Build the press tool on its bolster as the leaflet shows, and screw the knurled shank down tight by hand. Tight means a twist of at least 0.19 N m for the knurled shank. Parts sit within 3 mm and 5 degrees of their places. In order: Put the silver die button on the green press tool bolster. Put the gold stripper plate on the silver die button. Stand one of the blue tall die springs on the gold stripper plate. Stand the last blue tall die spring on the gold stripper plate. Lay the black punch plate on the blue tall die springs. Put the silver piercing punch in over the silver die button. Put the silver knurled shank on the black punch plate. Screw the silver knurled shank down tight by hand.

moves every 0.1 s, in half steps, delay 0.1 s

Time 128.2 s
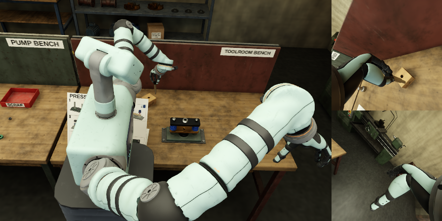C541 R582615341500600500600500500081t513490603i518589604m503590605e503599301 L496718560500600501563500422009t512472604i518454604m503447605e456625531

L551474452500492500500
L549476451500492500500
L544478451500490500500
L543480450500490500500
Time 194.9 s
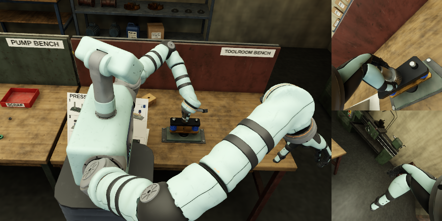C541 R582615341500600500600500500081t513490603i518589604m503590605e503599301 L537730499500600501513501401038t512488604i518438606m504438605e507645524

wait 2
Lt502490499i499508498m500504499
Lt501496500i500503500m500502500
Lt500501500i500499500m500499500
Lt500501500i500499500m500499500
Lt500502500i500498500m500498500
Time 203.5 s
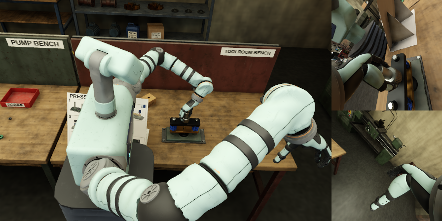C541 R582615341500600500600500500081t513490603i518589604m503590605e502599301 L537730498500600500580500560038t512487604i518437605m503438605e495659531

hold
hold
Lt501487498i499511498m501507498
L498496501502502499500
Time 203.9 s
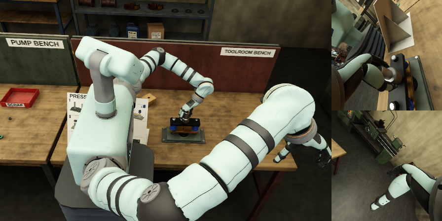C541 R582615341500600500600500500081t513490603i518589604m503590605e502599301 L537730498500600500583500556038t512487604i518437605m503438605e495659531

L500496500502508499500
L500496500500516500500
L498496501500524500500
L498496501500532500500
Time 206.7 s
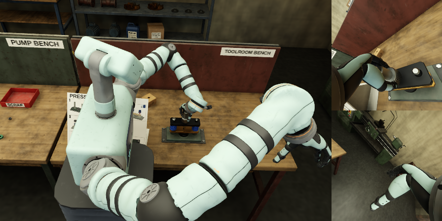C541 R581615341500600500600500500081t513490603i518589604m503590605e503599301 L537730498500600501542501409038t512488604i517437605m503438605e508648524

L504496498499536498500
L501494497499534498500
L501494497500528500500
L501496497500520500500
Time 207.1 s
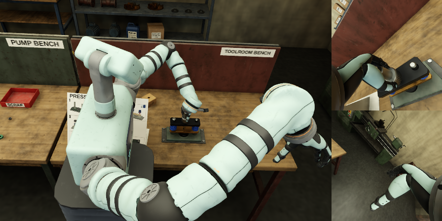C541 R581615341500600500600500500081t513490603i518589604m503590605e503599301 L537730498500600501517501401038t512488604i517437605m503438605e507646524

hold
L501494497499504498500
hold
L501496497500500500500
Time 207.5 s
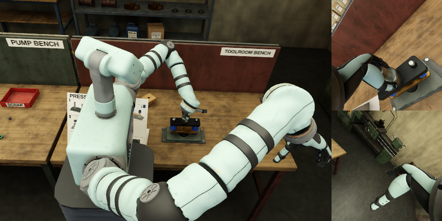C541 R582615341500600500600500500081t513490603i518589604m503590605e503599301 L537730498500600500510500401038t512488604i517437605m503438605e506645525

hold
Lt502490499i500508499m500505499
Lt501497500i500503500m500502500
Lt500501500i500499500m500499500
Lt500501500i500499500m500499500
Lt500502500i500498500m500498500
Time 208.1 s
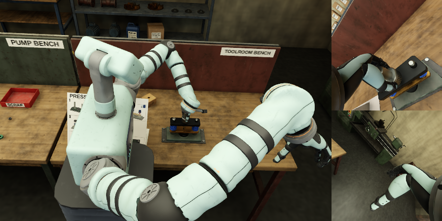C541 R582615341500600500600500500081t513490603i518589604m503590605e503599301 L537730498500600501510501401040t512489604i517436606m503437606e506645525

Lt500502500i500498500m500498500
Lt500505500i500494500m500493500
Li500493500m501491499
Lm501494499
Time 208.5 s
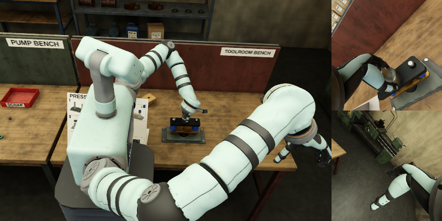C541 R582615341500600500600500500081t513490603i518589604m503590605e502599301 L537730498500600500510500401046t512492604i517433606m502433606e506645525

Lt501501500
L497496499500498500500
L497498499500486500500
L500498500500470500500
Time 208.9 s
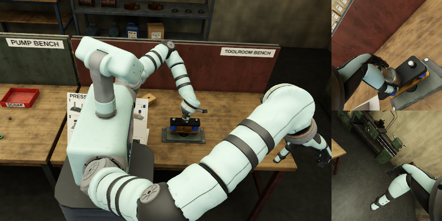C541 R582615341500600500600500500081t513490603i518589604m503590605e502599301 L537730498500600500511500401054t513494604i518428606m503427605e506645525

L500498500500454500500
L497498499500440500500
L495498498500434500500
L497498499500434500500
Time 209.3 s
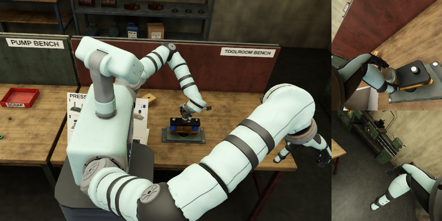C541 R582615341500600500600500500081t513490603i518589604m503590605e502599301 L537730498500600500544500410054t513494604i517428606m503427605e508648524

L497498499500434500500
L497498499500434500500
L497498499500434500500
L497498499501434497500
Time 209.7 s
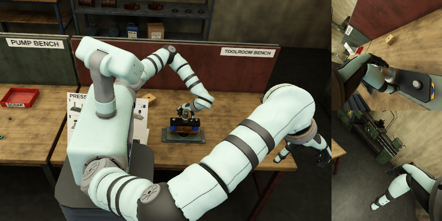C541 R582615341500600500600500500081t513490603i518589604m503590605e502599301 L537731498499600500583501444054t513494604i517428606m503427605e508652524

L497498499501434497500
L497498499500434500500
L496498497498434501500
L496498497499434498500
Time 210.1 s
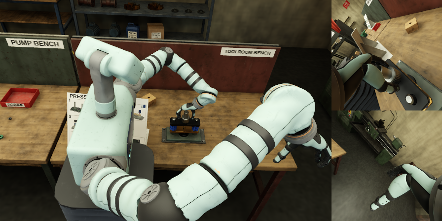C541 R582615341500600500600500500081t513490603i518589604m503590605e502599301 L537731498500600501600500492054t513494604i517428606m503427605e505655526

L497498499499434498500
L499498498500434500500
L499498498500434500500
L499496498499434498500
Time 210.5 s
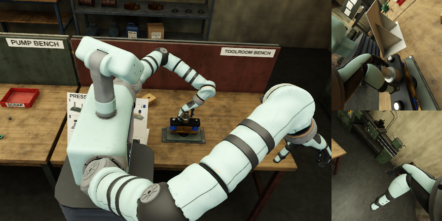C541 R582615341500600500600500500081t513490603i518589604m503590605e502599301 L537731498500600500590500543054t513494604i517428606m503427605e498658529

L499496498499434498500
L497498499500434500500
L496498497499434498500
L496498497499434498500
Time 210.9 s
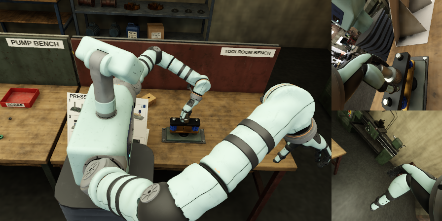C541 R582615341500600500600500500081t513490603i518589604m503590605e502599301 L537731498499600501557500582054t513494604i517428606m503427605e490658533

L497498499499434498500
L499498498499434498500
L499498498499434498500
L499498498499434498500
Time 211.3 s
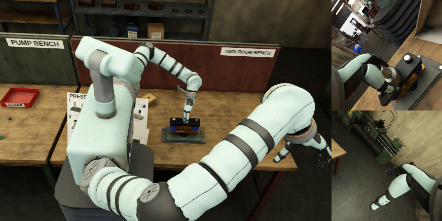C541 R582615341500600500600500500081t513490603i518589604m503590605e502599301 L537731498500600500509500600054t513494604i517428606m503427605e480654536

L498498496500434500500
L496498497500438500500
L496498497501450497500
L498498496501464497500
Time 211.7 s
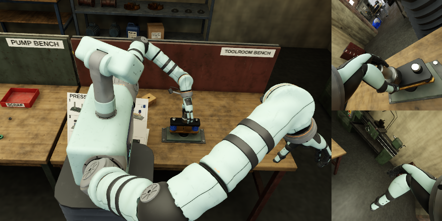C541 R582615341500600500600500500081t513490603i518589604m503590605e503599301 L537731498499600500459500591054t513494604i517428606m503427605e473647536

L499498498499480498500
hold
hold
hold
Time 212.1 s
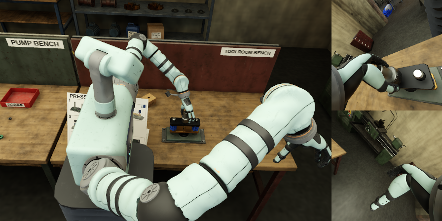C541 R582615341500600500600500500081t513490603i518589604m503590605e503599301 L538731498500600500444500583054t513494604i517428606m503427605e471644536

Lt500494500i500503499m500505500
hold
Li500504500m500505500
Lt500499500i500505500m500505500
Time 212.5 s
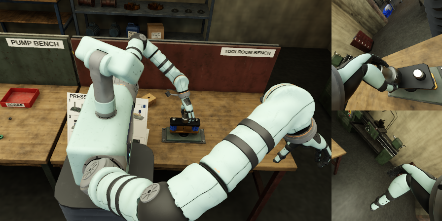C541 R582615341500600500600500500081t513490603i518589604m503590605e503599301 L538732498500600500444500583047t513490604i517430605m503431605e471644536

Lt500501500i500505500m500505500
Li500505500m500505500
Li500505500m500504500
Lm500505500
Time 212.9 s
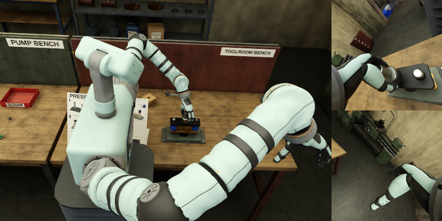C541 R582615341500600500600500500081t513490603i518589604m503590605e503599301 L538732498500600500444500583042t513491604i517436605m504438605e471644536

Lt500499500i500499500
Lt500498500i500501500m500499500
Lt500493500i500504500m500501500
Lt500488499i500507499m500503499
Lt501488499i500508499m500504499
Lt501487498i500509498m500506498
L496496497500504500500
L496496497500512500500m500505499
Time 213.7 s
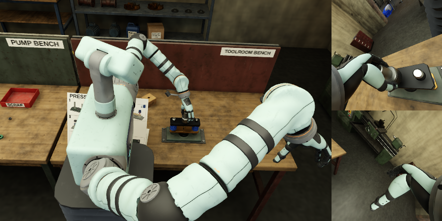C541 R582615341500600500600500500081t513490603i518589604m503590605e503599301 L538732498500600500444500583038t513489604i518437605m503439605e471644536

L496498497500522500500t500490499i500507499
L496498497500530500500
L497496499501534502500m501504499
L497496499501536502500
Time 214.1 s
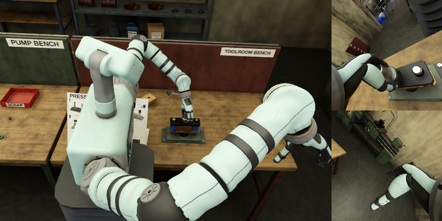C541 R582615341500600500600500500081t513490603i518589604m503590605e502599301 L538732498500600500458500591038t513489604i518438605m503440605e472646536

L497498499502538499500
L497496499502538499500
L497496499500536500500
L496498497500536500500
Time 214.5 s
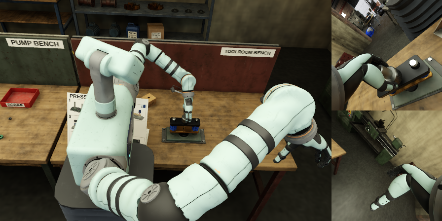C541 R582615341500600500600500500081t513490603i518589604m503590605e502599301 L537731497500600500485500599038t513489604i518437605m504439605e476651536

L495496498500536500500t500489499i499509499
L496496500500536500500
L497496499501536502500t501489499
L497496499503536501500i500509498m500505499
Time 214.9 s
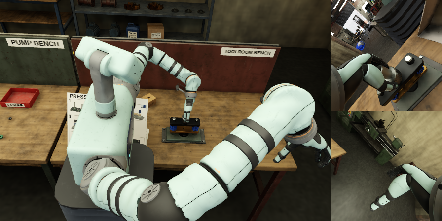C541 R582615341500600500600500500081t513490603i518589604m503590605e502599301 L537732497500600499514500599038t512489604i518437606m504439605e480655536

L497496499502536499500
L497496499500536500500
L496498500500538500500
L496496502502538499500
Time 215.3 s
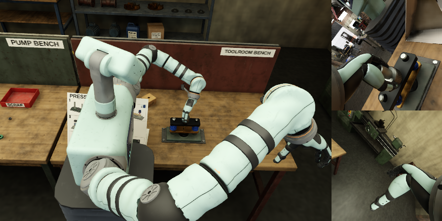C541 R582615341500600500600500500081t513490603i518589604m503590605e502599301 L537731497500600500541500591038t513489604i518437605m503440605e485658534

L498496501502536499500
L499496503500536500500t501488498m501506498
L499496503500536500500t501487498i499511498
L497498504502536499500t500487498
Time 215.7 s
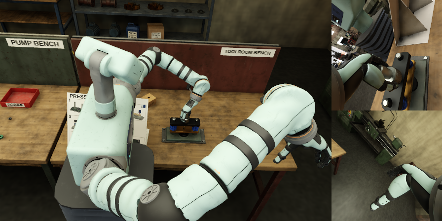C541 R582615341500600500600500500081t513490603i518589604m503590605e502599301 L537731497500600500565500576038t513488604i518437605m503439606e491659532

L497498504502532499500m500507498
L499498503501526502500
L499498503500516500500
L499498503502506499500
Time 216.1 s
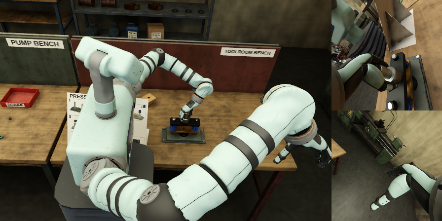C541 R582615341500600500600500500081t513490603i518589604m503590605e502599301 L537732497499600500581501558038t513488604i517437606m503439606e495660531

hold
hold
L499496503499508498500
L499496503499516498500
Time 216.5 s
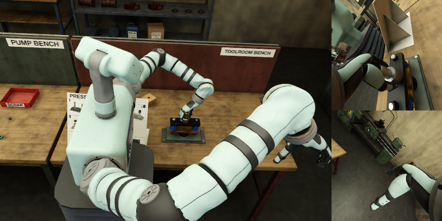C541 R582615341500600500600500500081t513490603i518589604m503590605e502599301 L537732497499600500583500556038t512488604i517437606m503439606e496660530

L499498503502524499500
L499496503502532499500
L501496502500534500500
L501498502500534500500
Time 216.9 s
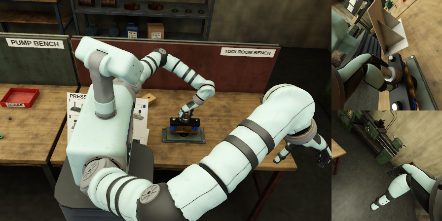C541 R582615341500600500600500500081t513490603i518589604m503590605e502599301 L537731498500600500592500539038t512488604i517437606m503439606e498659529

L501496502502536499500
L501496502501536497500
L501496502501536497500
L501496502502536499500
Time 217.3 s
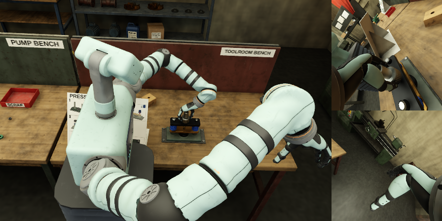C541 R581615341500600500600500500081t513490603i518589604m503590605e503599301 L536732498500600500599500513038t512488604i517436606m503439606e502658527

L501496502500536500500
L501496502500536500500
L501496502501534497500
L501496502501534497500
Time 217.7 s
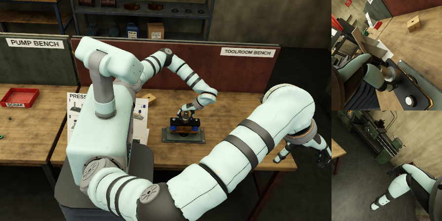C541 R582615341500600500600500500081t513490603i518589604m503590605e503599301 L536732498499600500599501486038t512488604i517436606m503439606e505656526

L501496502500536500500
L503496501500536500500
L503496501499536498500
L503496501499536498500
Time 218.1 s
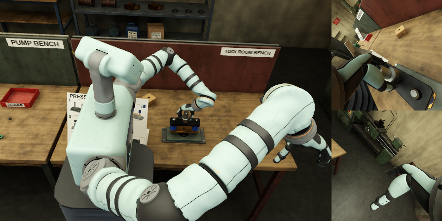C541 R581615341500600500600500500081t513490603i518589604m503590605e503599301 L536732498499600500592501460038t512488604i517437606m503438606e507654524

L503496501501536497500
L503496501501536497500t503488498m501508497
L503496501500536500500
L503496501500536500500
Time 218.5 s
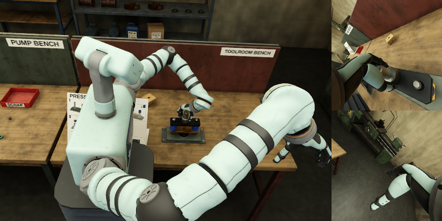C541 R581615341500600500600500500081t513490603i518589604m503590605e503599301 L536732498500600501577501436038t511488604i517437606m503439606e508652524

L504496500499536498500
L504496500499536498500
L504496498499536498500
L504496498499536498500
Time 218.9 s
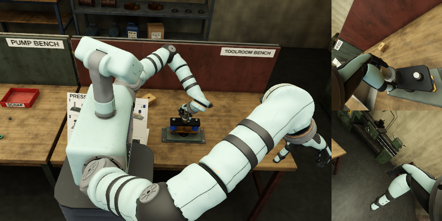C541 R581615341500600500600500500081t513490603i518589604m503590605e503599301 L536732498499600501557501418038t511488604i517437606m503439605e508650523

L504496498499534498500
L504496498499534498500
L504496498499536498500
L504496498500536500500
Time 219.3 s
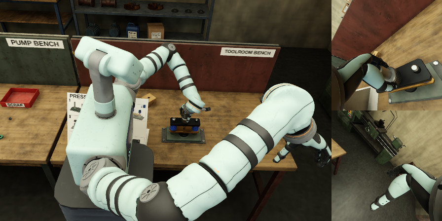C541 R581615341500600500600500500081t513490603i518589604m503590605e503599301 L536732499500600500533501406038t512488604i517437606m503439605e508648524

L504496498500528500500t504486499
L504496498499520498500
L504496498499512498500
L503496496
